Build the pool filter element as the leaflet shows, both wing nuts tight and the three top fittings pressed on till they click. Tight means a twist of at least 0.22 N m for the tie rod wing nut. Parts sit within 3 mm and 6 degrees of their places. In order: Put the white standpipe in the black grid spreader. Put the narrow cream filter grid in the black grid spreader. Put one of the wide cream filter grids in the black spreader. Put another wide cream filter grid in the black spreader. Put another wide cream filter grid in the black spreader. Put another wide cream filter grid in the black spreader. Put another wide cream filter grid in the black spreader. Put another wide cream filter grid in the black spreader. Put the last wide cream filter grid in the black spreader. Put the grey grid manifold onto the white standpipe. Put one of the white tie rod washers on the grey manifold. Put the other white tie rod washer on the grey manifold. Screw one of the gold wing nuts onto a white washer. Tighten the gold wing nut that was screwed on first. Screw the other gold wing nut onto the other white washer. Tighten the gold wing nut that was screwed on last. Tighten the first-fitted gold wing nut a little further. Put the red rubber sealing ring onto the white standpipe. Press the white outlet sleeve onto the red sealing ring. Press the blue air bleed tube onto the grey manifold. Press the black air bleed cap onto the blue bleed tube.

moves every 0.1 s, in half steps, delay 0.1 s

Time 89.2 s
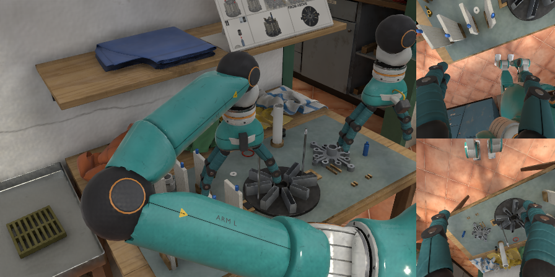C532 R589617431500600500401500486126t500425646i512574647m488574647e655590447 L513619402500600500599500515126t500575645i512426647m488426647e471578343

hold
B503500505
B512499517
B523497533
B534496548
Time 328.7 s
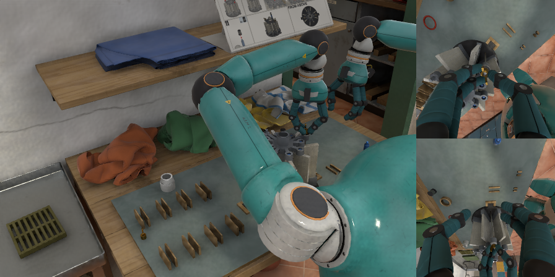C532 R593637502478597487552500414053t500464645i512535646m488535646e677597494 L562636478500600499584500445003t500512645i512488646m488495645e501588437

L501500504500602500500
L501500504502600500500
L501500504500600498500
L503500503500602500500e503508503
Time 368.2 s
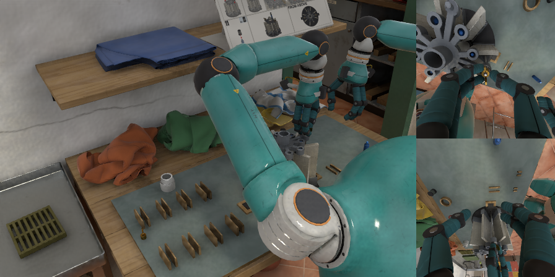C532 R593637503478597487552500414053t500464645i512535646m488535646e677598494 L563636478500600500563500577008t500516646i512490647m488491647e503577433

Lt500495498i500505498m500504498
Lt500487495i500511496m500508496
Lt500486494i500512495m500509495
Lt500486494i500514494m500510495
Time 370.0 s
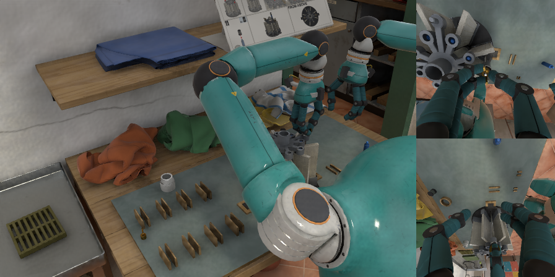C532 R593637503478597487552500414053t500464645i512535646m488535646e677598494 L563636478500600500582500557003t500513645i512490647m488495646e503579434

L500500500500504500500t500479489i500521489m500513493
L500500500500516500500
L500500500500530500500m500512494e500500500
L500498500500536500500i500522489
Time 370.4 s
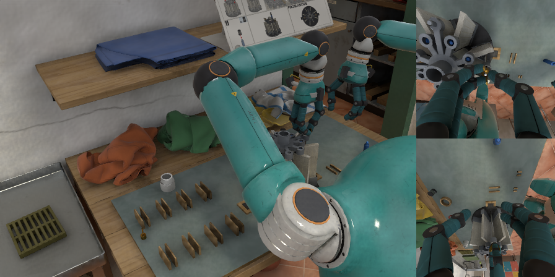C532 R593637503478597487552500414053t500464645i512535646m488535646e677598494 L563636478499600500588501547003t500513645i512490647m488495645e503579434

L500498500500534500500
L500498500500522498500
hold
hold
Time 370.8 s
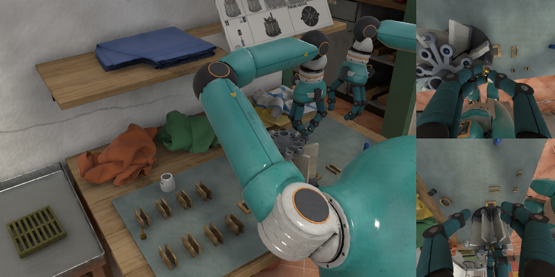C532 R593637503478597487552500414053t500464645i512535646m488535646e677598494 L563636478500600500595500532003t500513645i512490647m488495645e503580434

hold
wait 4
L502498500502516500500
L502498500500532500500
L500498500500538500500i500523488m500511495
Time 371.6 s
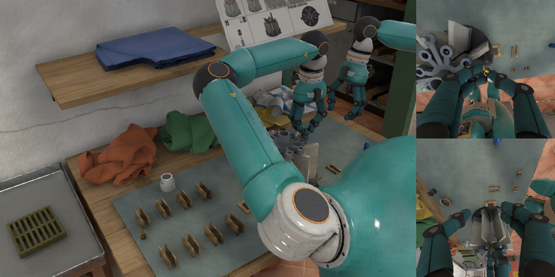C532 R593637503478597487552500414053t500464645i512535646m488535646e677598494 L563636478499600500596500528003t500513644i512490647m488495645e502580434

L500498500500534498500
L500498500500522498500
hold
hold
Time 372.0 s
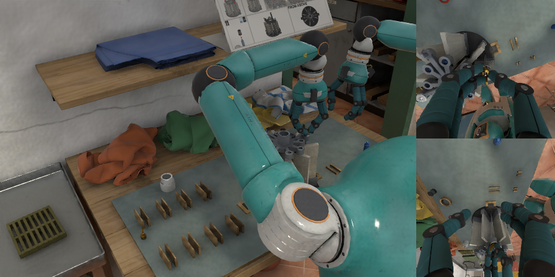C532 R593637503478597487552500414053t500464645i512535646m488535646e677598494 L562636478500600500600500505003t500513644i512490647m488495646e502582435

L502498500500516500500
L502498500500532500500
L500498500500538500500
L500498500500534498500
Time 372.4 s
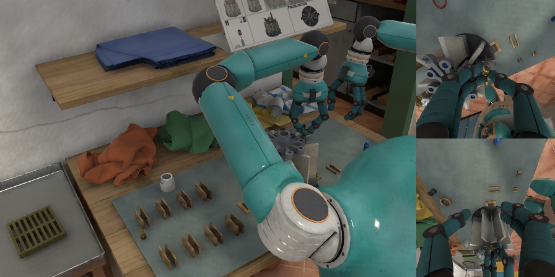C532 R593637503478597487552500414053t500464645i512535646m488535646e677598494 L562636478499600500599501490003t500513644i512490647m488495646e502583435

L500498500500522498500
hold
Lt500480490i500524487m500510495
hold
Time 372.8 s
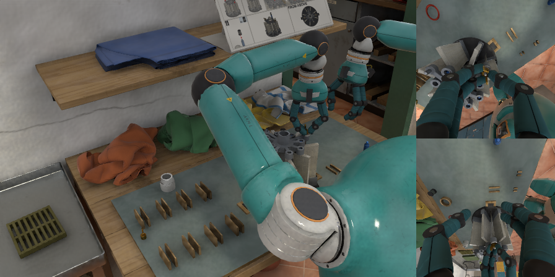C532 R593637503478597487552500414053t500464645i512535646m488535646e677598494 L562636478500600500597500477003t500513644i512490647m488495646e501584435

L502498500500502500500
L502498500500516500500
L500498500500530500500
L500498500500536498500
L500498500500534498500
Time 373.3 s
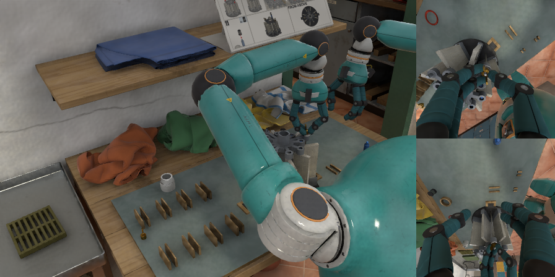C532 R593637503478597487552500414053t500464645i512535646m488535646e677598494 L562636478499600500594501466003t500513645i512490647m488495646e501585436

L502498500500522500500e500496498
hold
hold
L500498500
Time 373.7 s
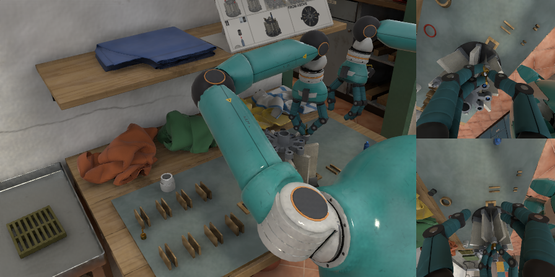C532 R593637503478597487552500414053t500464645i512535646m488535646e677598494 L562636478499600500587501451002t500512644i512491647m488495646e501585436

L500496500500502498500
L500498500500516500500
L500498500500530500500
L500498500500536500500t500482491i500522488m500509496
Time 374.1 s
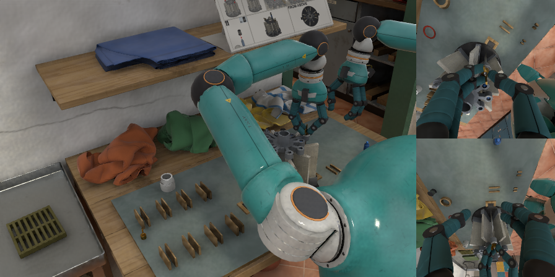C532 R593637503478597486552500414053t500464645i512535646m488535646e677598494 L562636478500600500585500447002t500512644i512491647m488495646e501585436

L500498500500534500500t500487494i500519490m500505498
L502496500500522500500
hold
Lt500485493m500507497
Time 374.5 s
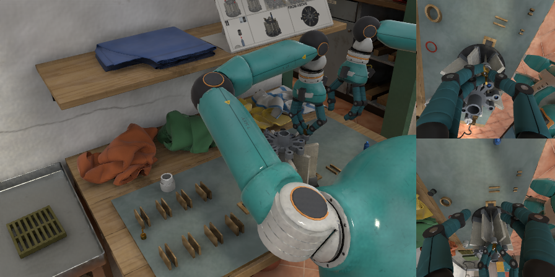C532 R593637503478597487552500414053t500464645i512535646m488535646e677598494 L562636478499600500571501429003t500513645i512491647m488494646e501586436

Lt500483492i500521489m500509496
L500498498500502500500t500480490i500523487m500512495
L500498500500516500500
L500498500500530500500m500511495
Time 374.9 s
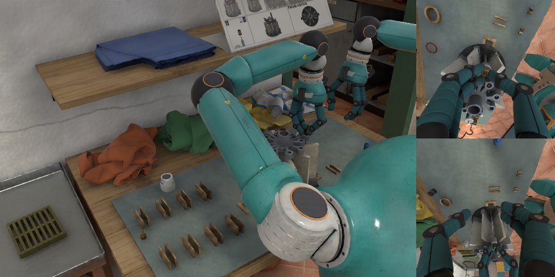C532 R593637503478597487552500414053t500464645i512535646m488535646e677598494 L562636478499600500569501428002t500512645i512491647m488495646e501587436

L500498500500536500500t500482491i500522488m500509496
L500498500500536498500t500487494i500519490m500505498
L500498500500522498500
L500498500500508500500
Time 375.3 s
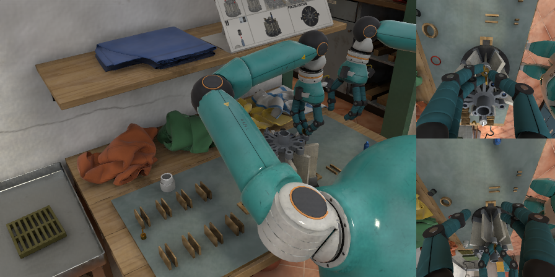C532 R593637503478597486552500414053t500464645i512535646m488535646e677598494 L562636478500600500549500413003t500513645i512491647m488494646e501588437

Lt500486494
Lt500484492i500520489m500508496
L500498500500502500500t500481490i500523487m500510495
L502498500500514500500t500479490m500511495
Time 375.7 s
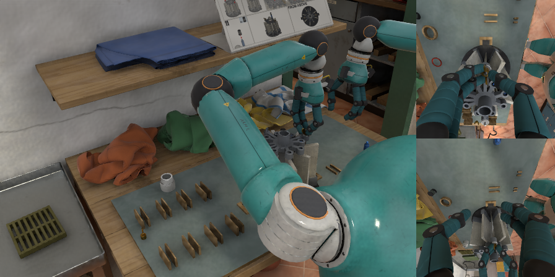C532 R593637503478597486552500414053t500464645i512535646m488535646e677598494 L562636478500600500547500412003t500513645i512491646m488495646e501588437

L502498500500530500500
L500498500500536500500t500482491i500521488m500508496
L500498500500534500500t500481491i500522488m500510496
L502498500500522500500t500486494i500518490m500505498
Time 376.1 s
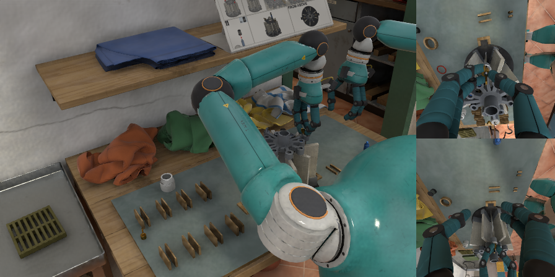C532 R593637503478597487552500414053t500464645i512535646m488535646e677598494 L562636478499600500529500404002t500513645i512491646m488495646e501589437

hold
Lt500485493i500519490m500506497
Lt500483491i500521489m500508496
L500498498500504498500t500479489i500523487m500511495
L500498500500516498500
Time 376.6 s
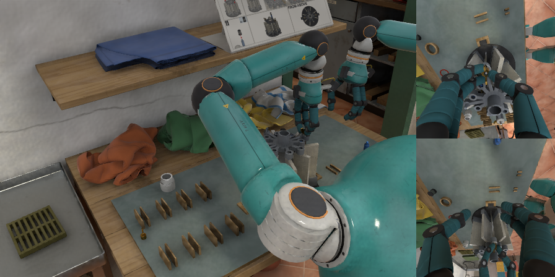C532 R593637503478597487552500414053t500464645i512535646m488535646e677598494 L562636478499600500522500403003t500513645i512491646m488494646e501590437

L502498500500530500500t500480490
L502498500500536500500t500482491i500522488m500509496
L500498500500534500500t500485494i500519490m500506498
L502498500500522500500t500483492i500521489m500508497
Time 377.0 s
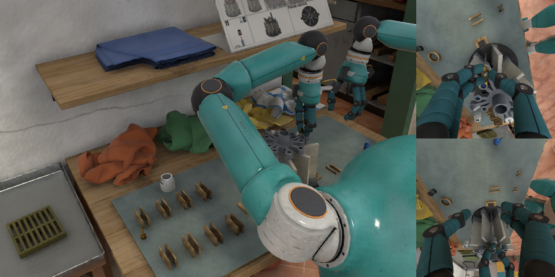C532 R593637503478597487552500414053t500464645i512535646m488535646e677598494 L562636478500600500504500400002t500512645i512491646m488494646e501591438

Lt500484492i500520489m500507497
Lt500485493i500519490
Lt500483492i500521489m500508497
L502498498500502500500t500480489i500523487m500511495
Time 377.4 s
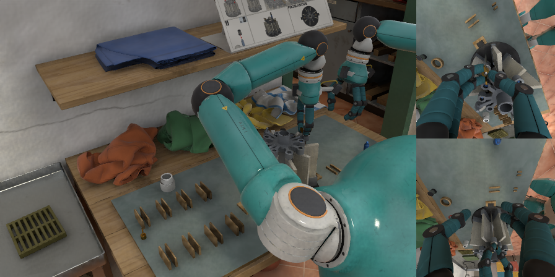C532 R593637503478597487552500414053t500464645i512535646m488535646e677598494 L562636478500600500494500400003t500513645i512491646m488494646e501591438

L500498498500516500500
L500498500498530500500e500500500
L500498500498536500500t500480490e502498500
L502498500500534500500t500486494i500520490m500507497
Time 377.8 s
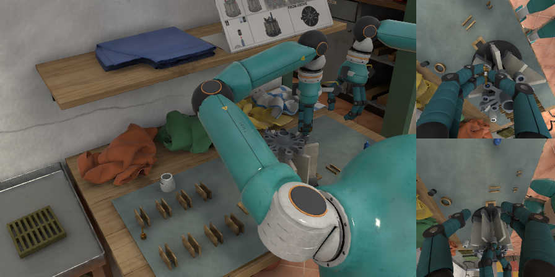C532 R593637503478597487552500414053t500464645i512535646m488535646e677597494 L562636478499600500480500402002t500512644i512491646m488494646e501592438

L502498498500522500500t500487494i500519490m500506497
Lt500484493i500520490m500507497
L500498500t500485493i500519490
Lt500483492i500521489m500509496
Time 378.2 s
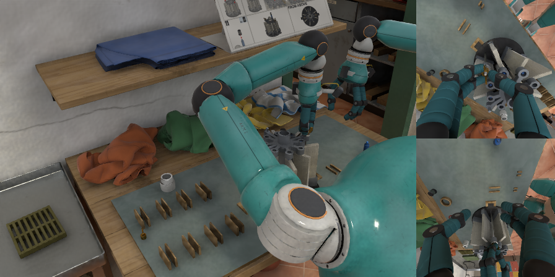C532 R593637503478597487552500414053t500464645i512535646m488535646e676598494 L562636478499600500467500406003t500513645i512491646m488494646e501592438

L500498500500502500500t500480489i500523487m500511495
L500498500500514500500
L500498500500528500500
L500498500500534500500t500482491i500522488m500509496
L500498500500532500500t500487494i500519491m500505498
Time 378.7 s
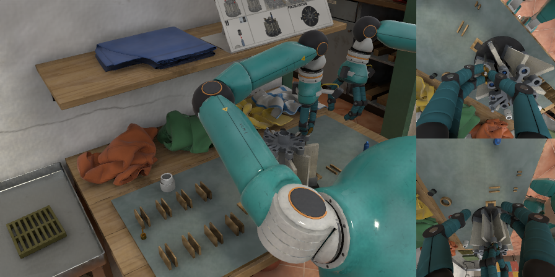C532 R593637503478597487552500414053t500464645i512535646m488535646e676598494 L562636478499600500457500410002t500512645i512491646m488494646e501592438

L500498500500520500500
L500498500500508500500
hold
hold
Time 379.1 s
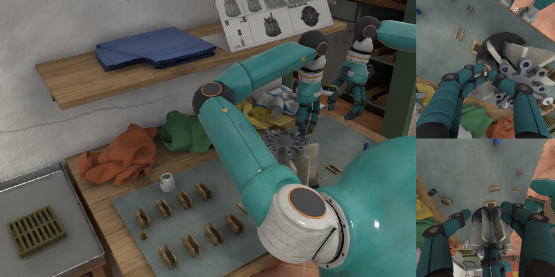C532 R593637503478597487552500414053t500464645i512535646m488535646e676598494 L562636478499600500444500417003t500513645i512491646m488494646e501593438

L500498500500514500500t500483492i500521489m500509496
L500498500500530500500t500481490i500522487m500510495
L500498500500536500500t500482491i500522488m500509496
L500498500498532500500t500486494i500518490m500506498
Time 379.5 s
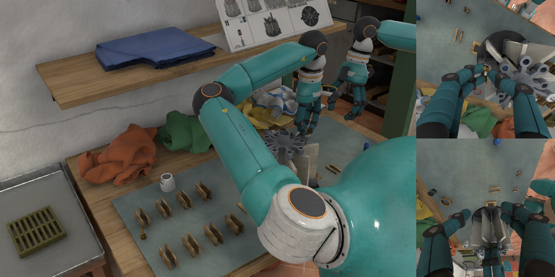C532 R593637503478597486552500414053t500464645i512535646m488535646e676598494 L562636478499600500435500424003t500512645i512491646m488494646e501594439

L500498498498520500500m500505498
hold
Lt500485493i500519490m500507497
Lt500483492i500521489m500509496
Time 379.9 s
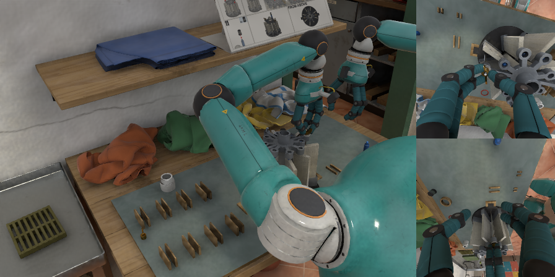C532 R593637503478597486552500414053t500464645i512535646m488535646e676598494 L562636478499600500424499435003t500513645i512491646m488494647e501594439

L500498498500498500500t500481491i500523488m500511495
L500498498500490500500t500483492i500521489m500509496
L502498498500482500500t500485492i500520489m500508496
L502498498500476500500t500486493i500519490m500507497
L502498498500470500500t500486494
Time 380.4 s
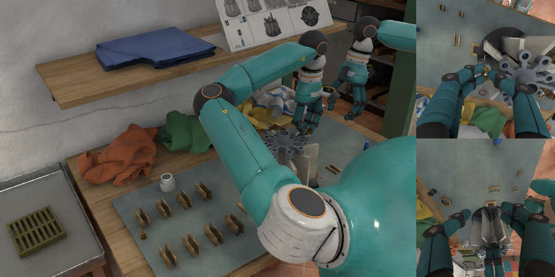C532 R593637503478597486552500414053t500464645i512535646m488535646e676598494 L562636478499600500430499428003t500512645i512492646m488493647e501594439

L502498498500458498500t500487494i500518491
L502498498500444498500i500517491
L502498498500432500500m500507497
L502498500500424500500e501478494
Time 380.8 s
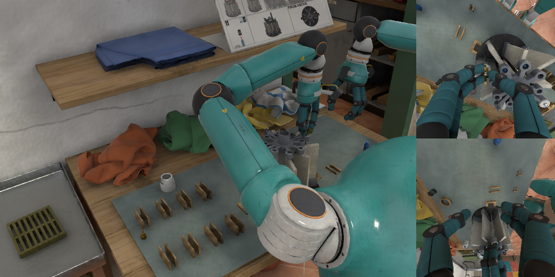C532 R593637503478597486552500414053t500464645i512535646m488535646e676598494 L562636478500600500454500411003t500513645i512492646m488493647e501593438

L502498500500420500500t500487494e501478494
L502498500502420500500i500516492
L502498500502420500500t500489495i500515493m500506498
L502498500500420500500t500487494i500516492m500507497
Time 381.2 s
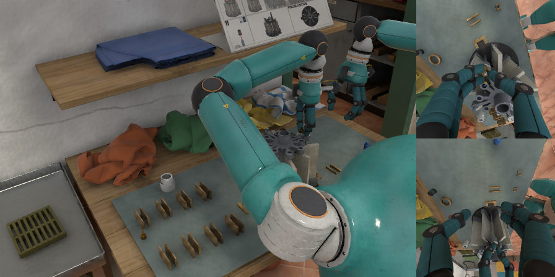C532 R593637503478597486552500414053t500464645i512535646m488535646e677597494 L562636478499600500517500401003t500513645i512492646m488493647e501589437

L502498502500420500500
L502498502500420500500
L502498502502420500500
L502498502502418500500
